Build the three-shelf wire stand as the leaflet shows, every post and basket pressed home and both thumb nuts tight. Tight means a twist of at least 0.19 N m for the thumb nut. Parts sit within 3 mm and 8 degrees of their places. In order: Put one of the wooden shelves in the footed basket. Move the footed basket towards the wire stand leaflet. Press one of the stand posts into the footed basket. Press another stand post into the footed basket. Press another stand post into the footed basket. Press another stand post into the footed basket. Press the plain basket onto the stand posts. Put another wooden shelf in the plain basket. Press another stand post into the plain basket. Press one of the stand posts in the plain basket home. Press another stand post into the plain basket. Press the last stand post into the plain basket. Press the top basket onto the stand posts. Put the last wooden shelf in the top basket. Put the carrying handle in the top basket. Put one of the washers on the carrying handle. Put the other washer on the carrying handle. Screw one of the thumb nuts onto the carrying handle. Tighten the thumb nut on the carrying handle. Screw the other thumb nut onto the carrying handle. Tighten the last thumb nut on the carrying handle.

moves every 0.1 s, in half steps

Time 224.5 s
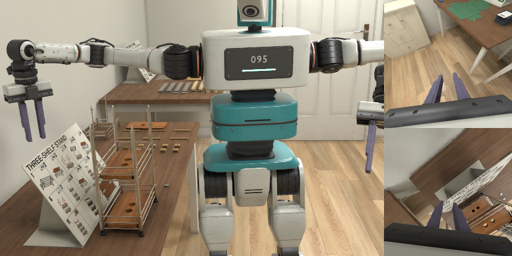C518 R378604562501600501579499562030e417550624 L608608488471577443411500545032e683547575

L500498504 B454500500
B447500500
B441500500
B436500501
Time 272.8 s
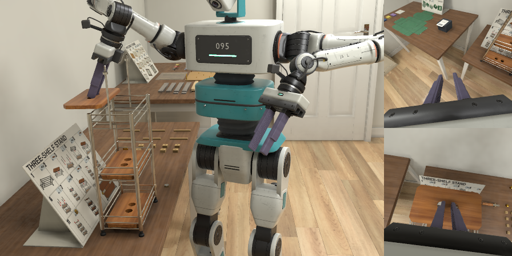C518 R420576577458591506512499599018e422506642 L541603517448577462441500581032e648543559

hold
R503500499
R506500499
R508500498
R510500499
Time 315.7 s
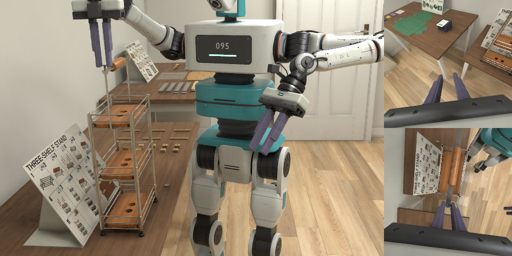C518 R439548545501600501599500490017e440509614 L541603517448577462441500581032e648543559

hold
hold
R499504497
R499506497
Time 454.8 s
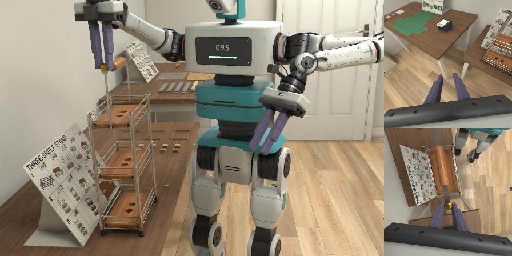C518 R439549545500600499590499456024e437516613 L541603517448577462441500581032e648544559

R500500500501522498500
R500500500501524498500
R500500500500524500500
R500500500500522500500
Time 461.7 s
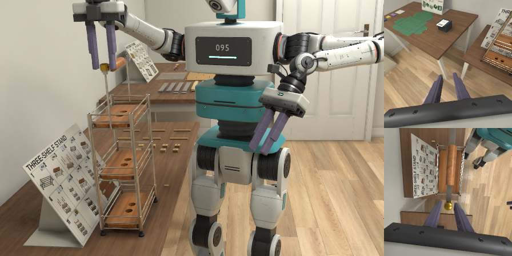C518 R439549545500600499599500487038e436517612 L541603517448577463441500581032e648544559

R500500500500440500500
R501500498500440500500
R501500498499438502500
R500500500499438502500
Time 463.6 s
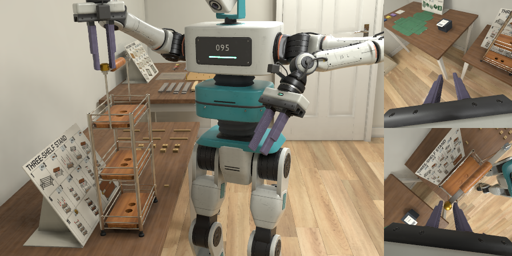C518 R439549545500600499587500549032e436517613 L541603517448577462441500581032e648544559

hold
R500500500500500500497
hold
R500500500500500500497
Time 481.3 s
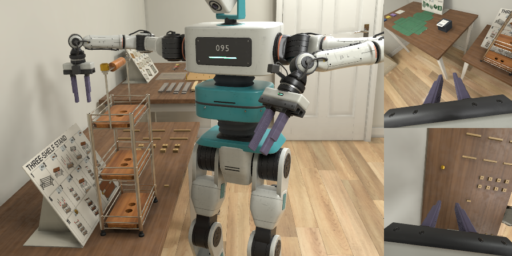C518 R375615720501600500599499489044e448554734 L541603517448577463441500581032e648544560

R478504598e489500495
R475506598 Le500498500
R474506597
R475506595
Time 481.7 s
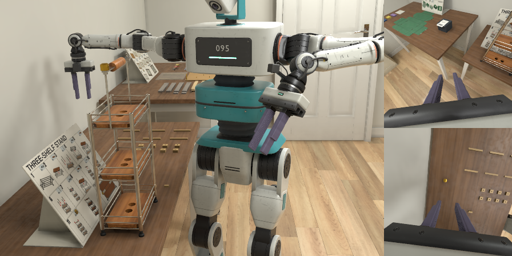C518 R370616742501600500599499489044e443553732 L541603517448577462441500581032e648544560

R478508590
R483506567
R489502540
R494500520
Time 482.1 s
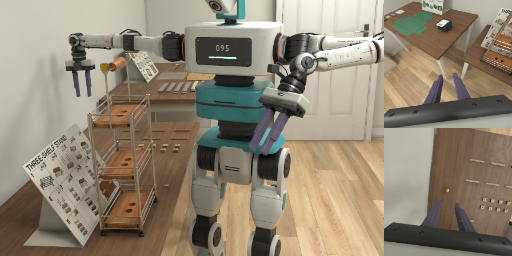C518 R367618757501600500599499489044e434552726 L541603517448577463441500581032e648544560

hold
hold
R498500499
hold
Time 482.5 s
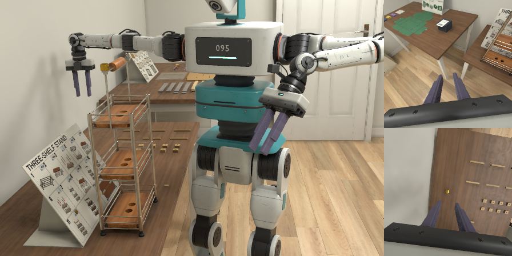C518 R366618757501600501599499489044e434552725 L541603517448577462441500581032e648544560

R498506499 L500506500
R500516500e500520500 L500516500e500516500
R500526500e502532501 L500526500e500528500
R500534500e502540501 L500534500e500538500
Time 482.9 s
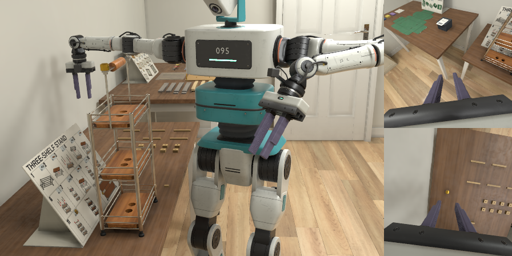C518 R366621757501600501599500489044e434555725 L541607517448577463441500581032e648547559

R500544500e500542500 L500544500e500542500
R500554500e500548500 L500554500e500546500
R500554500e500548500 L500554500e498546499
R498546499e500546500 L500546500e500544500
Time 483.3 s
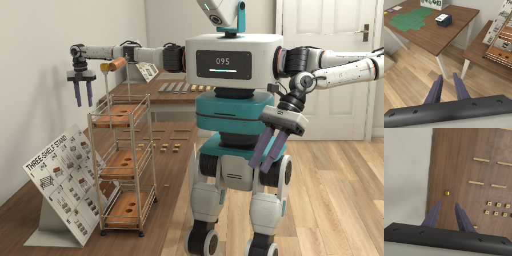C518 R366632757501600501599499489044e434565725 L541618517448577463441500581032e648556559

R500544500e500546500 L500544500e500546500
R500544500e500544500 L500544500e500546500
R500544500e502544501 L500544500e500546500
R500542500e500544500 L500542500e500544500
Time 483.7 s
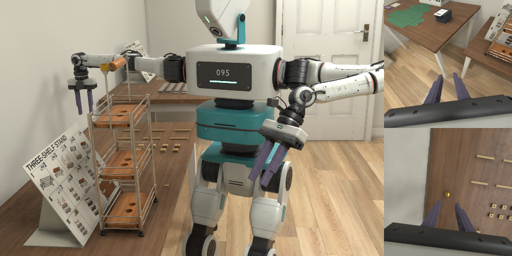C518 R366642757501600501599500489044e434575725 L541627517448577462441500581032e648566559

R500542500e500544500 L500544500e500544500
R500544500e500544500 L500544500e500544500
R500546500e500544500 L500546500e500544500
R500544500e500544500 L500542500e500544500
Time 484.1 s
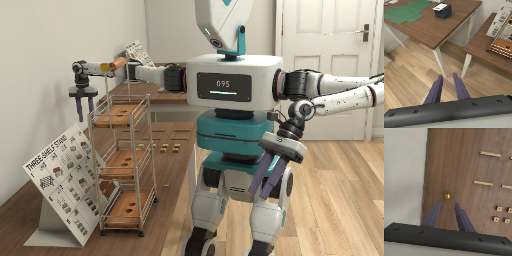C518 R366651757501600501599499489044e434585725 L541637517448577463441500581032e648576559

R500542500e500544500 L500542500e500544500
R500542500e500542500 L500542500e500544500
R500544500e500542500 L500544500e500542500
R500542500e500542500 L500542500e500540500
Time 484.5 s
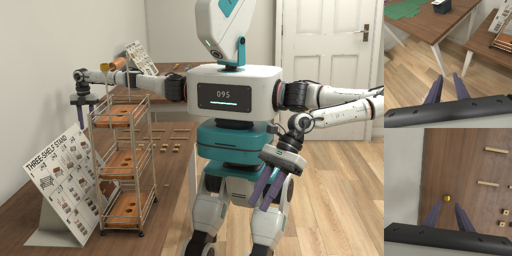C518 R366661757501600501599499489044e434594725 L541646517448577463441500581032e648586559

R500540500e500540500 L500540500e500540500
R500534500e502538501 L500534500e500540500
R500526500e500534500 L500526500e502536501
R500514500e500520500 L500516500e502522501
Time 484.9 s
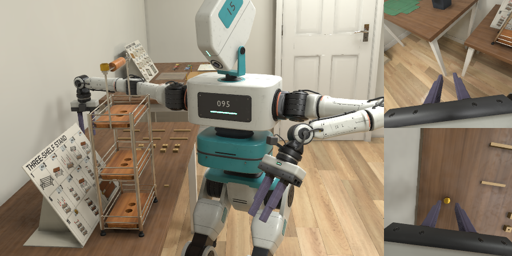C518 R366668757501600501599500489044e434603725 L541654517448577462441500581032e648594559

hold
hold
hold
hold
R500502500
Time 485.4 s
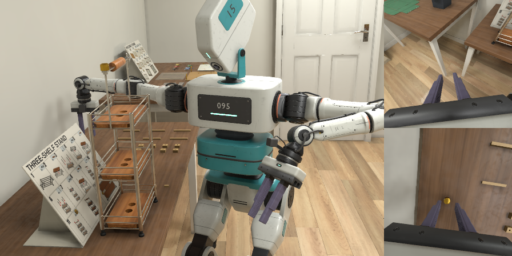C518 R366669757501600501599500489044e434603725 L541654517448577462441500581032e648595559

R500504500500500500496
R498510499
R496518500
R494530501
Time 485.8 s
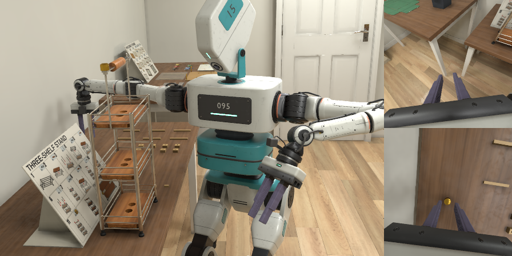C518 R366672757501600501599499489040e433604725 L541654517448577463441500581032e648595559

R494538501
R498540503
R499534502
R499524502500500500503
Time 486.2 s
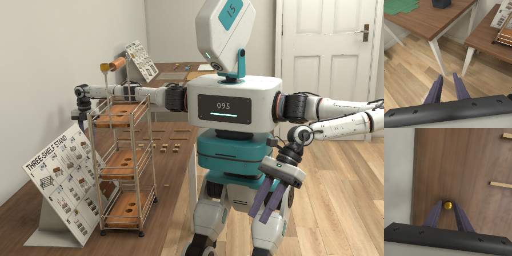C518 R365680758501600501599499489040e431608723 L541654517448577463441500581032e648595559

R500514500
R500506500
R499502502500500500495
R499500502500500500460
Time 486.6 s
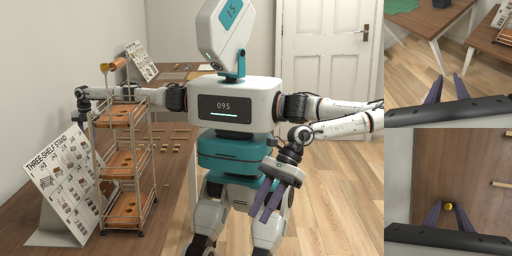C518 R365681758501600500599499489042e430609722 L541655517448577462441500581032e648595559

R500500500500500500460
R500500500500500500467
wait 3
R500498500 L500498500
R500492500 L500492500
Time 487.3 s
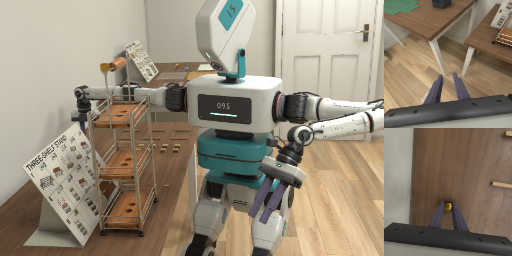C518 R365681758501600500599499489024e430609722 L541654517448577463441500581032e648595559

R500482500e507484504 L500482500e500480500
R502470501e507472504 L500470500e500470500
R502460501e505466503 L500460500e501468498
R500456500e503460502 L502458501e501464498
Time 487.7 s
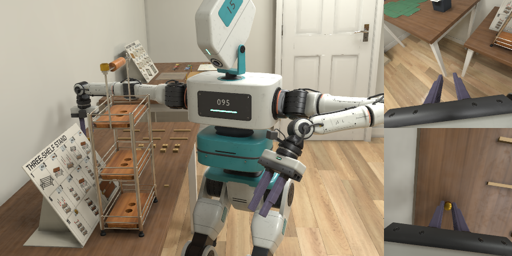C518 R365674758500600500599500489024e431603722 L540648517448577462441500581032e648590560

R500460500e502460501 L500460500e500460500
R500472500e502472501 L500472500e501470498
R498474499500500500500e502474501 L500474500e501472498
R500470500e502468501 L501470498e501468498
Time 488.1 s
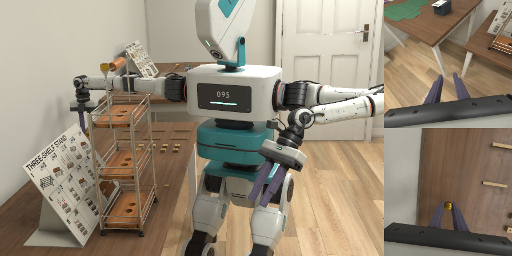C518 R365667758500600500599500489024e431596723 L541641517448577463441500581032e648582560

R502464501e500464500 L500462500e500464500
R500462500e500464500 L500464500e501466498
R500460500e500460500 L500462500e500462500
R500464500e500462500 L501466498e500462500
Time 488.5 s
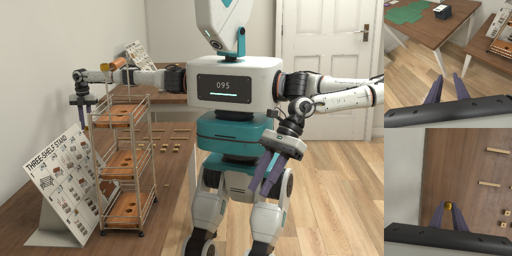C518 R365659758500600501599500489024e431588723 L541633517448577463441500581032e648575560

R500466500e500466500 L500464500e500466500
R498468499e500468500 L500468500e499466497
R500462500e500464500 L500464500e500464500
R502464501e502466501 L500466500e500466500
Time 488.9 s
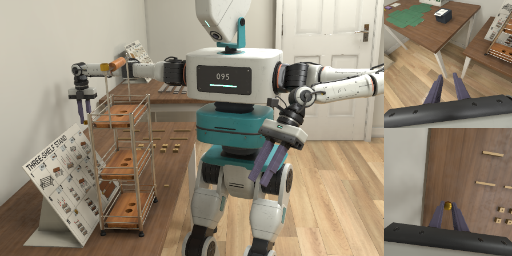C518 R365651758500600501599500489024e431580723 L541625517448577462441500581032e648567560

R500466500e502466501 L500466500e501466498
R500464500e500462500 L500464500e500464500
R500466500e500466500 L500466500e500466500
R500472500e500472500 L500472500e501470498
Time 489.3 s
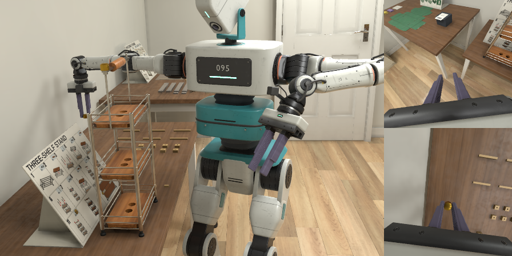C518 R365644758501600501599500489024e431573723 L541617517448577462441500581032e648559560

R500466500e500466500 L500466500e500466500
R500464500e500464500 L500466500e500466500
R500466500e500468500 L500468500e503468499
R499466497e500466500 L500466500e500464500
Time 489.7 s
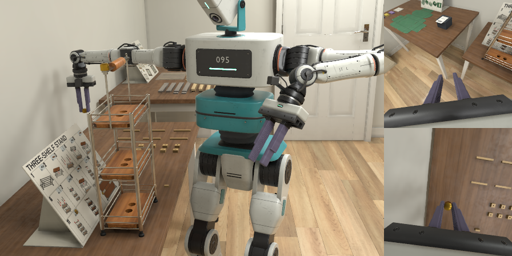C518 R365637758500600501599500489024e431566723 L541610517448577463441500581032e648552560

R500466500e500464500 L500466500e500464500
R502468501e500468500 L500468500e500468500
R500472500e500470500 L500474500e499466497
R500482500e498476499 L500482500e499472497
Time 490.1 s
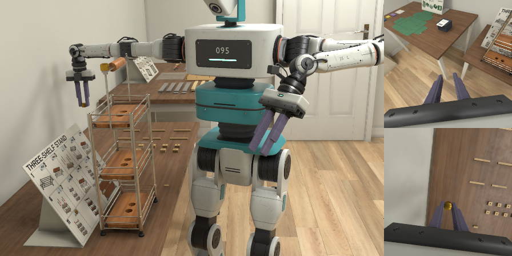C518 R365630758501600501599500489024e431558723 L541603517448577463441500581032e648545559

L500492500
hold
hold
R500496500
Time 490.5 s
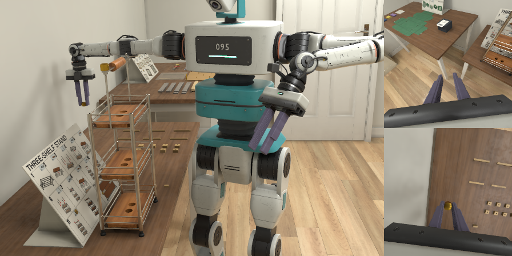C518 R365629758501600501599499489024e431557722 L541603517448577463441500581032e648543559

hold
R501498498
R503494488
R507486474500498500500
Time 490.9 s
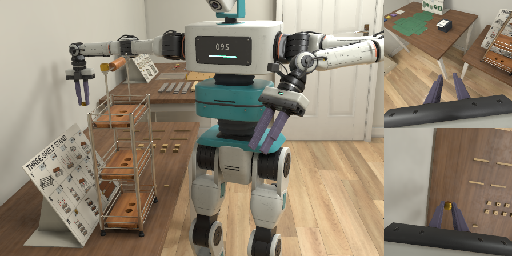C518 R365629757501600501599500489024e432557724 L540603517448577462441500581032e648543559

R515472450500496500500
R524460430498494499500
R527454417498494499500
R527454413497494501500
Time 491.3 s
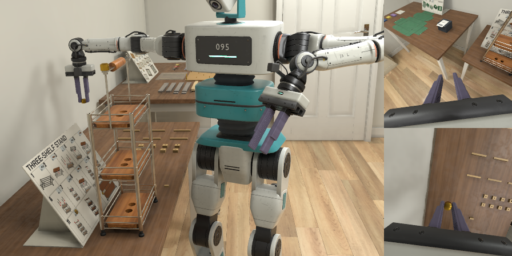C518 R369621743500600502600500493024e444554732 L541602517448577462441500581032e648543559

R527454413498494499500e531494518
R530452412498494499500 Le500498500
R530452412497494498500e513494506
R527452413497494498500
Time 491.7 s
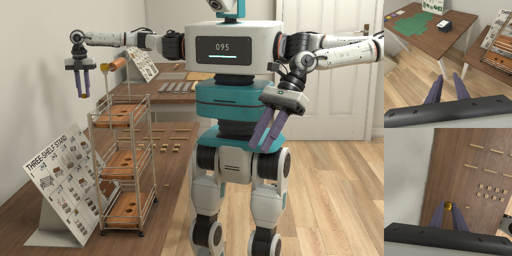C518 R376610724500600501600500498024e450552735 L540602517448577462441500581032e648542559

R527456413498496499500e502476501
R529452410498494499500 Le502506501
R532450409498494499500e495464497
R532450409498492499500e491452492 Le501508503
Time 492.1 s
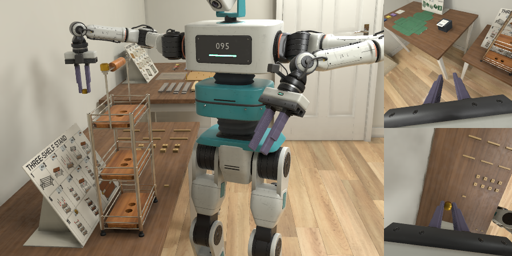C518 R382601705500600501600500502024e450547735 L541603517448577463441500581032e648543559

R531450411498492499500e488448490
R530452412498492499500e483460486 Le502504501
R530446412498492499500e480454483
R533448412497490498500e477456476
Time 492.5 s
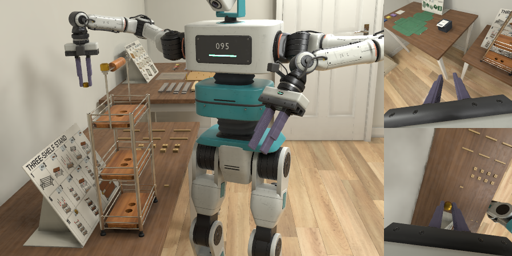C518 R389590686500600501600500508024e446536732 L541603517448577463441500581032e648543559

R532444416498490499500e478448474
R532444421498490499500e481446471
R533442422498490499500e482446469
R536442421498490499500e484444466
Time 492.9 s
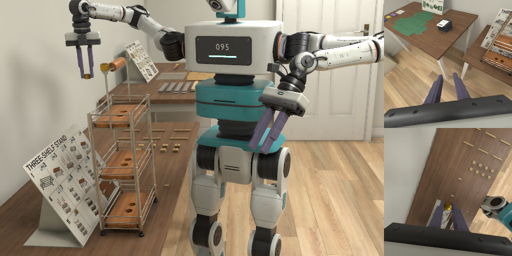C518 R396577669500600501599500516024e442525726 L541603517448577462441500581032e648543559

R535440423498488499500e481450462
R535440423498488499500e485448457
R535442423498488499500e484452454
R535442423498488499500
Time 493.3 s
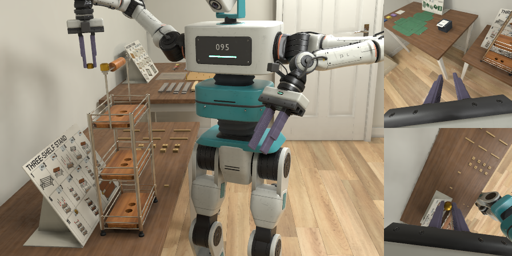C518 R404564652500600502597500524024e438513716 L541602517448577462441500581032e648543559

R535440423497488501500
R535436423496488500500
R538438425498488499500e499444442
R540440426498486499500
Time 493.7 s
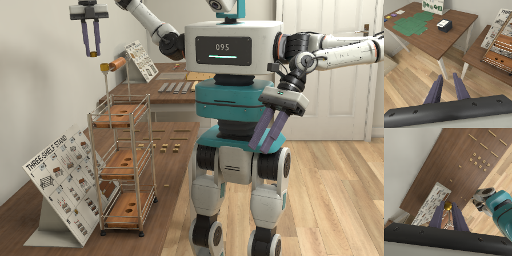C518 R412551636500600502594499533024e435503704 L540602517448577462441500581032e648543559

R544446424497486501500e503454440
R551454423496486500500
R562464428498484499500
R572474432498484499500e506472447
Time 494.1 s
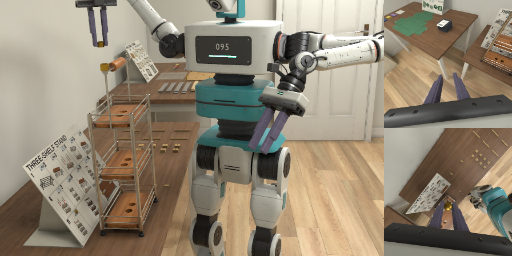C518 R424542620500600502590499544024e437493690 L540603517448577462441500581032e648543559

R580486435497484501500e493486451
R582498438498482499500e485494450
R575508446498484499500e485498450
R563514453497488498500e487500456
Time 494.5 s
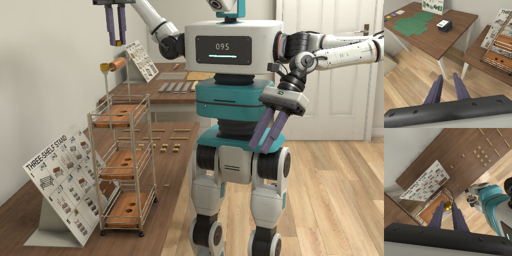C518 R441541607499600502584500555024e435490679 L541602517448577462441500581032e648543559

R538516470497492498500
R513514487e486510489
R501508498
hold
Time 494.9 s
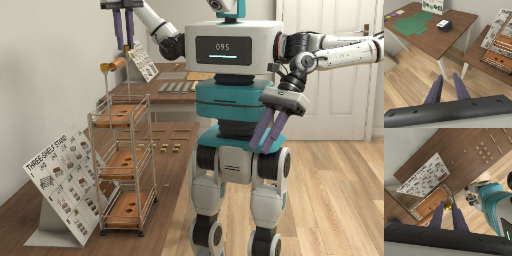C518 R446544603500600500582500558024e433491675 L540603517448577462441500581032e648543559

hold
hold
R498500499
hold
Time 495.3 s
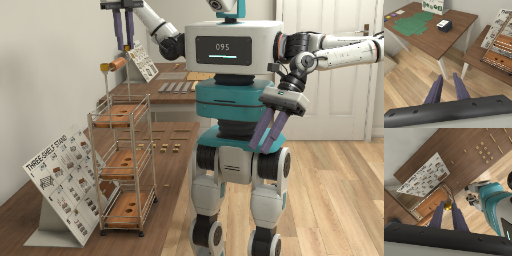C518 R446544603500600500582500557024e433492675 L541602517448577462441500581032e648543559

R500502500
R500506500
R500506500
R499506502
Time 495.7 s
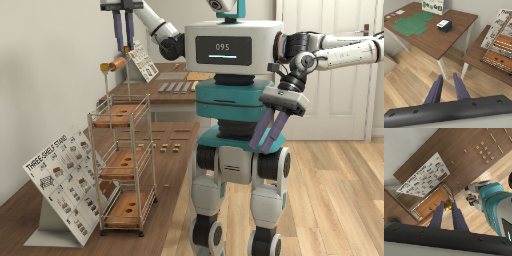C518 R446545603500600500582500557024e433492675 L541602517448577462441500581032e648543559

R499506502
R500506500
R500506500
R500506500
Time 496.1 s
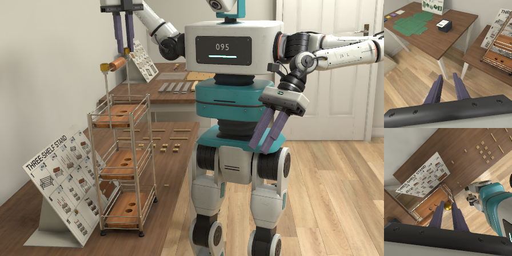C518 R446547603500600500582500557024e432492676 L541602517448577463441500581032e648543559

R500506500
R501506498
R501506498
R500506500
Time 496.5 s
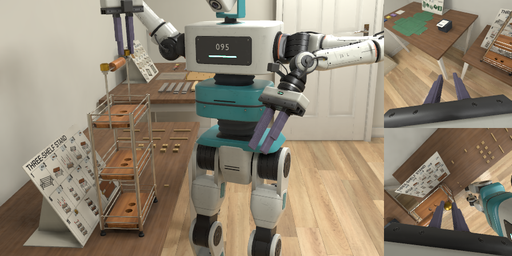C518 R446548603500600500582500557024e432492676 L541602517448577462441500581032e648543559

R500504500
R501504498
hold
R500500500
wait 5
R501500498500500500507
hold
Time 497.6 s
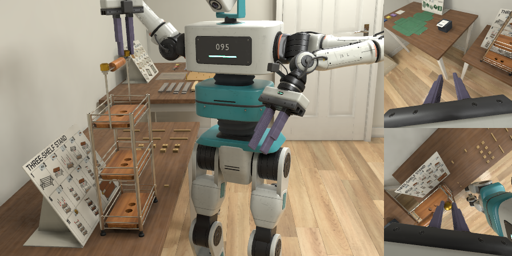C518 R446548603500600500582500557024e432492676 L541602517448577462441500581032e648543559

hold
hold
hold
hold
hold
hold
hold
R500500500
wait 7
R500500500500504500500
